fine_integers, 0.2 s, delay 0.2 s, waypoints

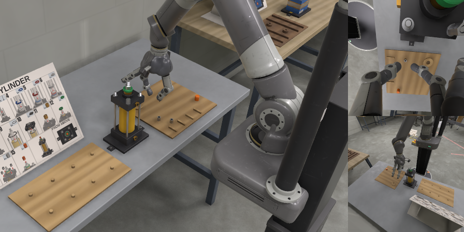R 565 -90 158, 1 0 -100, 100 4 1, 23, tips 0 -24 176, 30 125 157, 0 22 178, -30 125 157. Base. Camera -253 967 1101, 44 -65 -62, -78 -62 10
56471,-9027,15802,21714,22625,114,2308,0,-2414,17633,3034,12472,15699,0,2224,17815,-3034,12468,15676,0,0,0

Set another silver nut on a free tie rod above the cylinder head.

53122,-14366,8405,22249,21982,187,2448,0,-2428,17628,3034,12481,15723,0,2247,17811,-3034,12467,15678,-44,-5,0
